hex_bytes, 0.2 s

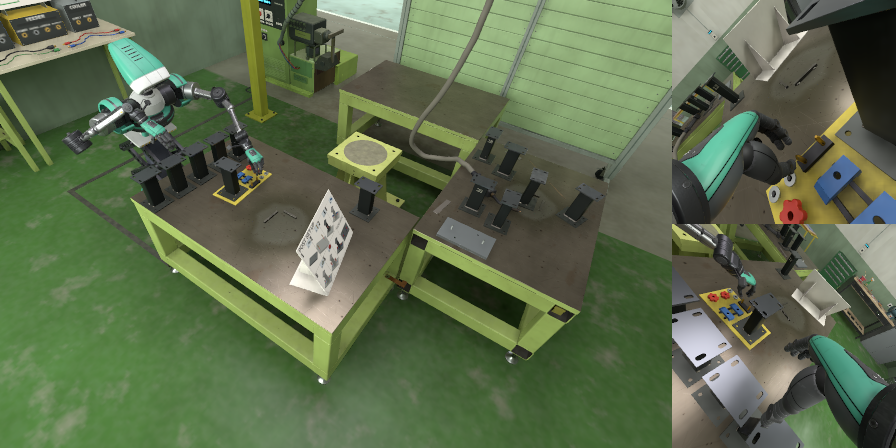R -828 1082 1557, 0 100 0, 97 0 -25, 96, tips 15 -12 123, 21 106 124, 4 106 125, -13 107 122, -28 104 102. L -399 1332 1673, 9 99 -10, -70 13 70, 22, tips 15 -28 125, 24 -65 125, 6 -66 125, -10 -40 66, -21 -39 60. Base. Camera 1414, 4 72 69, 100 -6 0

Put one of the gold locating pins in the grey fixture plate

80080080080080080000080080080080080080080080080080080080080080080080D81A8CF800800800C57800800800800800800800800800800800800800800800800800800
